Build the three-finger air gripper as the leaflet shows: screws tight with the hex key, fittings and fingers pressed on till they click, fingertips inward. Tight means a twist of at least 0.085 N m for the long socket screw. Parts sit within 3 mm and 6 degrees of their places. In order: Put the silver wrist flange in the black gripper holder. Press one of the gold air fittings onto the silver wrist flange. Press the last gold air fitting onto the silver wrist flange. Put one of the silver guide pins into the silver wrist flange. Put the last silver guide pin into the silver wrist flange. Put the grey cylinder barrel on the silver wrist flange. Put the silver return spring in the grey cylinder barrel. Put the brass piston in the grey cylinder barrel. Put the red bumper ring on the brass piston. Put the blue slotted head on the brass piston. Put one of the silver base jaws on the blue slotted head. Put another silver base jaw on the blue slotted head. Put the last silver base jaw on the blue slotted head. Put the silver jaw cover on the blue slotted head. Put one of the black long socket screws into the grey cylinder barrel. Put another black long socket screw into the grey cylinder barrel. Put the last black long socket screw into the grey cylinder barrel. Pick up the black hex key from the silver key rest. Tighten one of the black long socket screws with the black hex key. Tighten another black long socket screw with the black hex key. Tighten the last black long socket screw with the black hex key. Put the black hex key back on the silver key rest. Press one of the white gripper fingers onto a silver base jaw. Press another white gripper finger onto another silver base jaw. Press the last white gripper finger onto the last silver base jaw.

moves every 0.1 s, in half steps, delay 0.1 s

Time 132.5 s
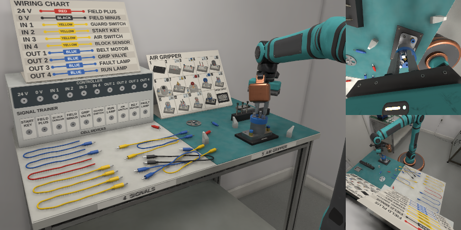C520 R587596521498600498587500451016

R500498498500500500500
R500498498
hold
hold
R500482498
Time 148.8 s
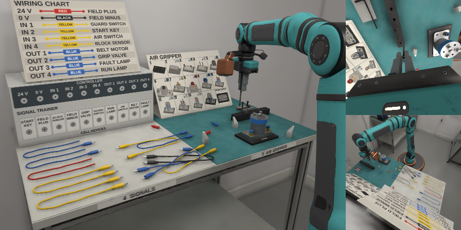C520 R576582555500600501549500413009

R551450366500550500500
R551458362498556500500
R549466366498558500500
R544480380498546500500
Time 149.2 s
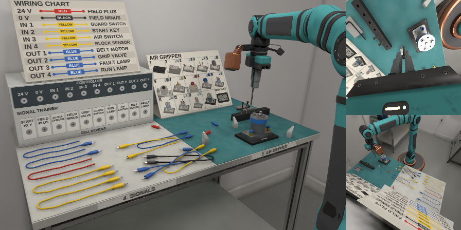C520 R585573533500600501519501402009

R537494396500530500500
R528508427
R516518459
R507516482
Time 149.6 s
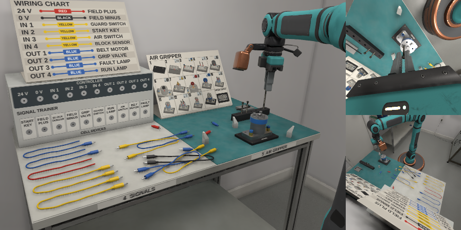C520 R591573517500600501502501400009

hold
hold
hold
R500498498
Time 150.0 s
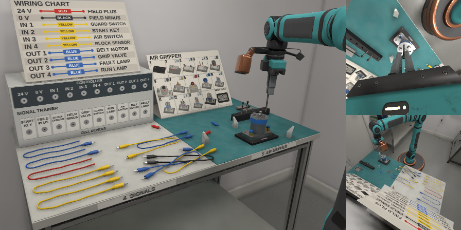C520 R592575516500600500502500400009

hold
R500500498
R500504498
R500510498
R498512498
R498514496
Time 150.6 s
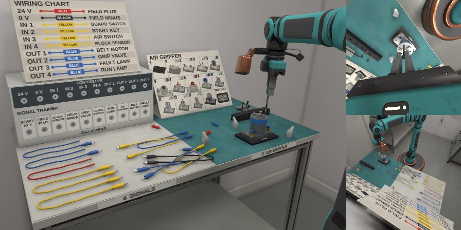C520 R592575516500600500502500400009

R498512496
R500510496
R500510498
R500508498
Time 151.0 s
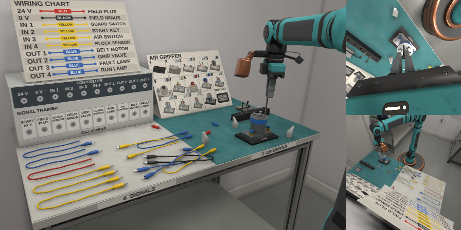C520 R592578516500600500502500400009

R500506498
hold
R498502498
R498504498
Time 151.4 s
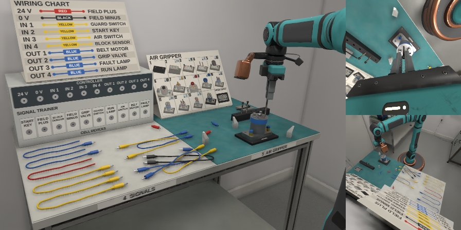C520 R592579516500600500502500400009

R500506498
hold
hold
hold
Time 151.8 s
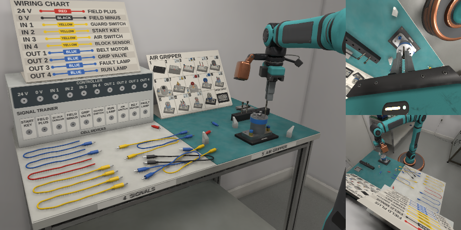C520 R592580516500600500502500400009

hold
R498504496
R498510496
R500514496
R500516498
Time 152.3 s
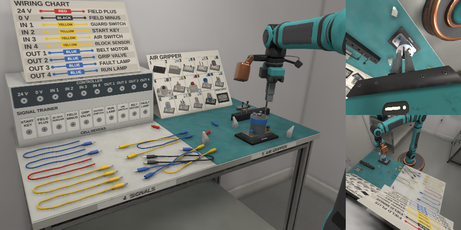C520 R591582516500600500502500400009

R500514498
R500512498
R500508498
R500506498
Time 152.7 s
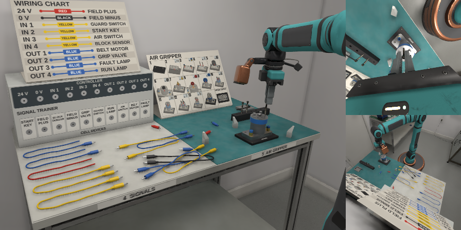C520 R592584516500600500502500400009

R500504498
hold
hold
hold
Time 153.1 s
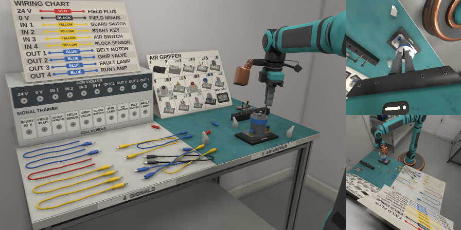C520 R592585516500600500502500400009

R500510498
R500522498500502500500
R500538498
R502546498
R500546498
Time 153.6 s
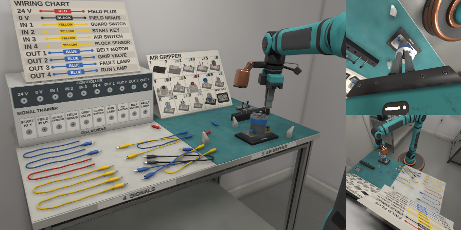C520 R592589516500600500501500400009

R500540498
R500528498
R500516498500500500514
R500506498500500502506
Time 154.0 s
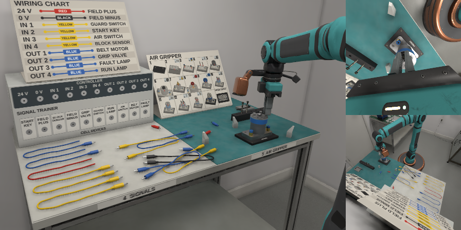C520 R592595516500600500501500400009

hold
hold
hold
hold
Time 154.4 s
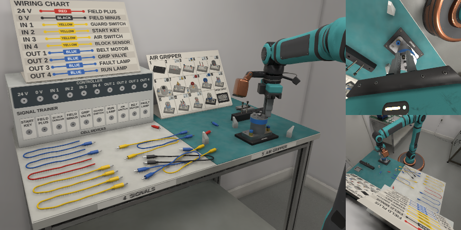C520 R592596516500600500501500400015

R500484498
R498470504
R490456530500502498500
R483452561500504498509
R475462597500512500500
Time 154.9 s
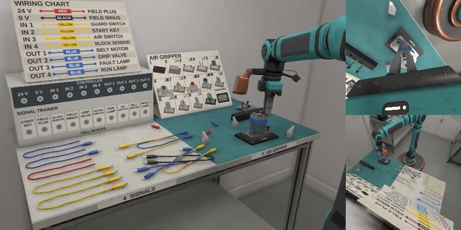C520 R591592518500600500501500400015

R470474619500522500500
R465490632500526500500
R463500638500526500500
R463506636500526500500
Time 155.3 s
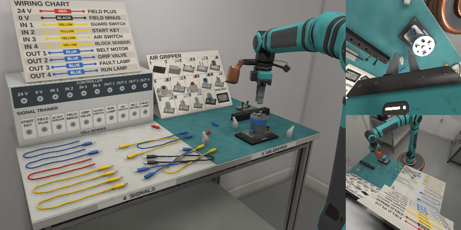C520 R586588537500600499490500401024

R465512630502526500500
R470520613502520500500
R475528593502512500500
R483532561
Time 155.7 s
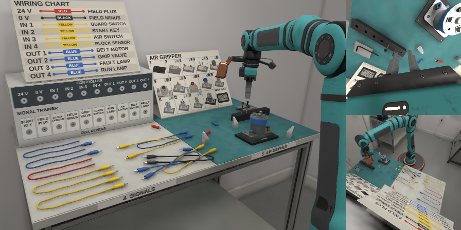C520 R581590555500600499478499403024

R490528534
R497518512
R500508502
hold
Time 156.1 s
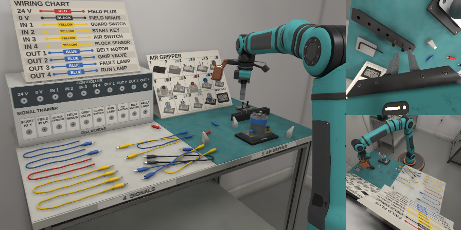C520 R578595563500600499475500403024

hold
hold
R500506498
R500514498
R498522498
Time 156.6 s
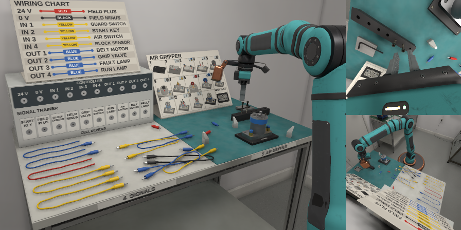C520 R579596564500600500476500403024

R498522498
R498516498
R500510498500500500476
hold
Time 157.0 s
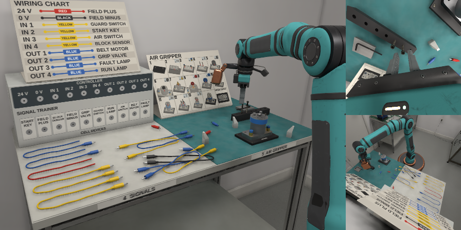C520 R578600564500600500476500403024

hold
hold
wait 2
R500476498
R500454498
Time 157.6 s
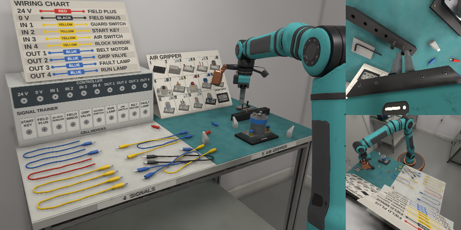C520 R578600564500600500476500403008

R498426498
R498414498
R498432498
R500460498
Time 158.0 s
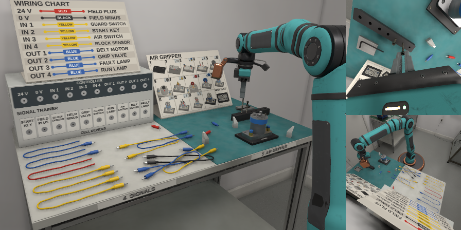C520 R578589563500600500476500403008

hold
hold
hold
R501478482
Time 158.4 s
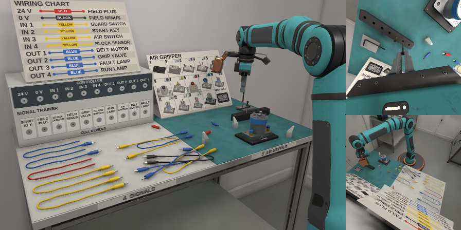C520 R578586564500600500476500403008

R502460462500506500500
R506444430502528500500
R507440404500556500500
R506444380500574500500
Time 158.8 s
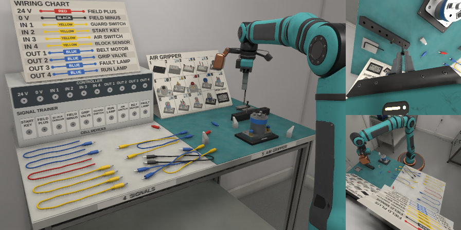C520 R579580555500600500464500407008

R507448368500584500500
R505458368500588500500
R506466374500590500500
R506482388500570500500
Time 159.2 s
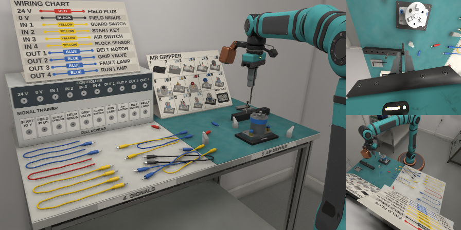C520 R580573537500600500429500430008

R507496404500544500500
R505510434
R502516462
R501514484
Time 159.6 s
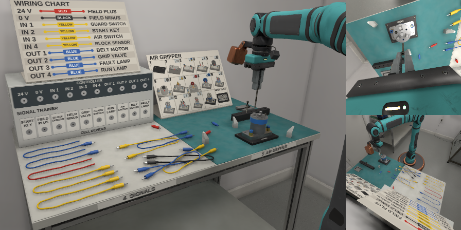C520 R581573522500600500413500450008

R500508494
hold
hold
hold
R500508498
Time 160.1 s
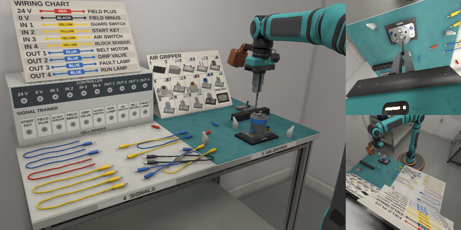C520 R581574522500600500413500450008

R502516498
R502520498
R502518498
R500512498
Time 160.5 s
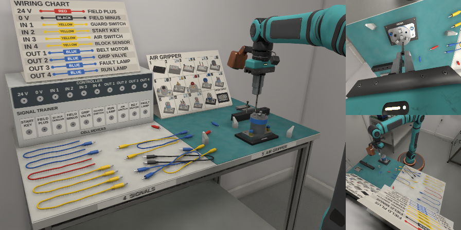C520 R581577522500600500413500450008

R500508498
R500506498
R500504496
R500504496
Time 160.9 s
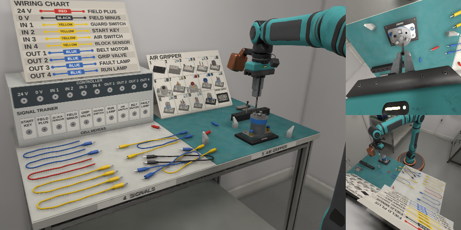C520 R581579522500600500413500450008

R500504498
R500504498
R500506498
hold
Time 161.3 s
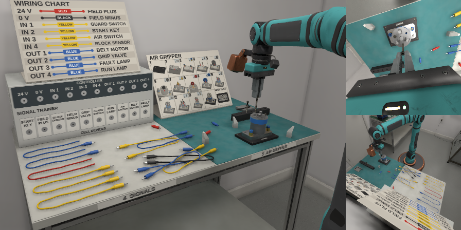C520 R581580522500600500413500450008

hold
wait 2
R500504498500498500500
R500508498
R500514498
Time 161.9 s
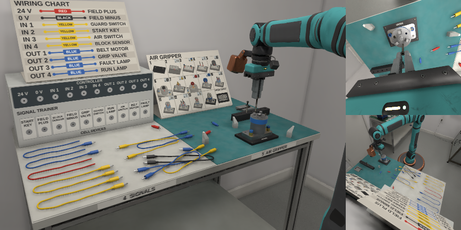C520 R581581521500600500414500450008

R500514500502498500500
R500514500
R500510500
R500508498
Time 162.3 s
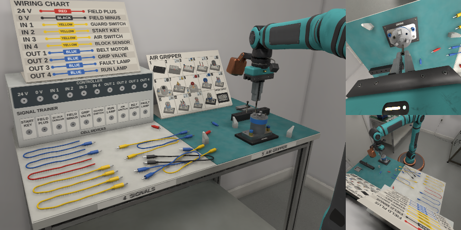C520 R581583522500600500414500449008

R500508498
hold
hold
hold
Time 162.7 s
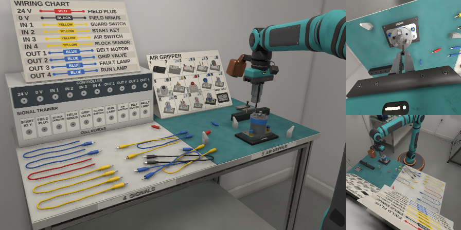C520 R581585522500600501414500449008

hold
R500510496
R500522496
R500538496
R500544498
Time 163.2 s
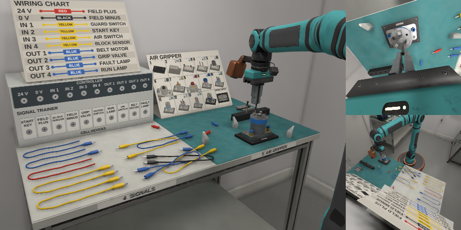C520 R581587521500600501414500449008

R500546498
R500540500
R500528498
R500516498500502500514
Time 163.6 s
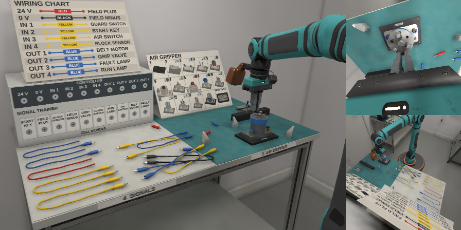C520 R581595521500600501414500449008

R500504498500502500506
hold
R500498498
hold
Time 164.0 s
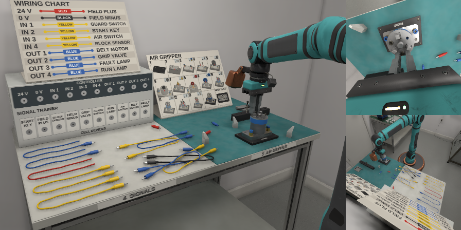C520 R581596521500600500414500450014

hold
R500482500
R500464508
R504452540502510500500
R510452579500524500509
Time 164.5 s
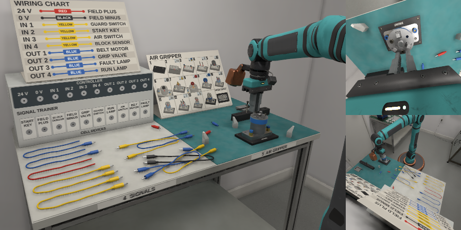C520 R581592523500600501413500450014

R516466617500544500500
R519482641498562500500
R520498649498574500500
R518508647500578500500
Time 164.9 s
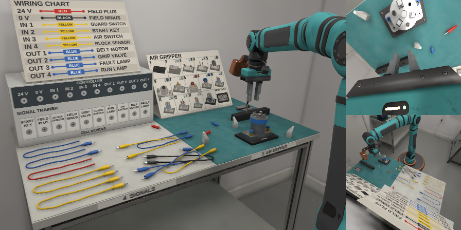C520 R583588544500600500403500478023

R517520633500562500500
R512528613500542500500
R508532577
R506532542
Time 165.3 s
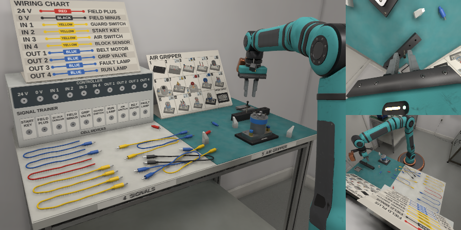C520 R585591562500600499400500505023

R503522514
hold
R500502500
hold
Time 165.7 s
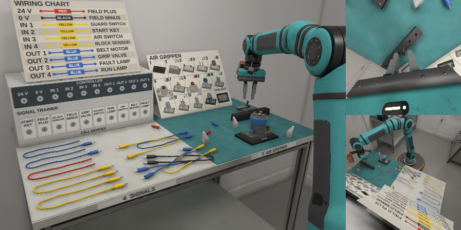C520 R586595565500600499400500507023

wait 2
R500506498
R500514498
R500522498
R500524498
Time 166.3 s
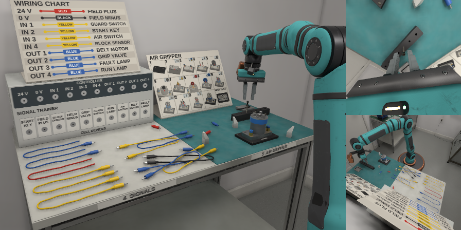C520 R586597566500600499400500507023

R500518496
R500510496502500500476
R500504498
hold
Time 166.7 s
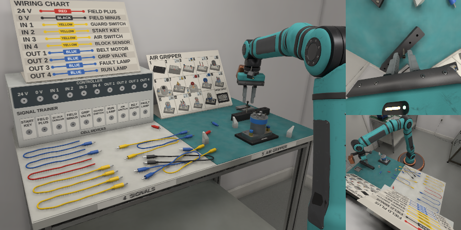C520 R586600565500600500400500507013

hold
hold
R500498498
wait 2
R500476498
R500452498
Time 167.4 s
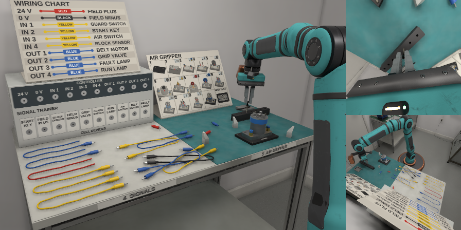C520 R586600566500600500400500507009

R500426498
R500416498
R500434498
R500460498
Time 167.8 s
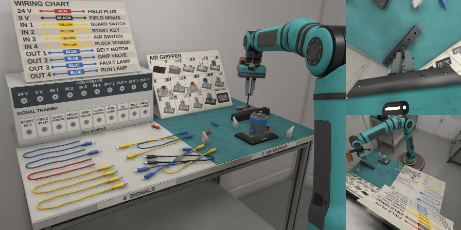C520 R586588565500600500400500507009

hold
hold
hold
R497480480
R496462460500502500500
